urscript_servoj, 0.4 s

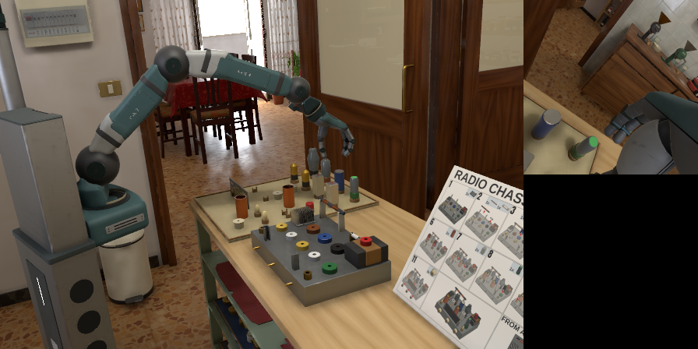R joints 31 38 76 30 0, 661 -337 995, -1 0 -100, 86 -50 -1, 52, tips 15 14 124, 21 80 125, 4 81 125. Torso joints 582. Base. Camera -462 -1239 1422, 64 70 -32, 72 -69 -8
servoj([0.5330, 0.6567, 1.3248, 0.5207, -0.0054])
rq_move(118)
set_thumb([0.015, 0.014, 0.124])
set_index([0.021, 0.080, 0.125])
set_middle([0.004, 0.081, 0.125])
set_torso([0.582])
set_base([0.000, 0.000, 0.0000])

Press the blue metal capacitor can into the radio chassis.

servoj([0.4283, 0.8157, 1.1204, 0.5571, 0.0011])
rq_move(117)
set_thumb([0.015, 0.013, 0.124])
set_base([0.000, 0.000, -0.0006])
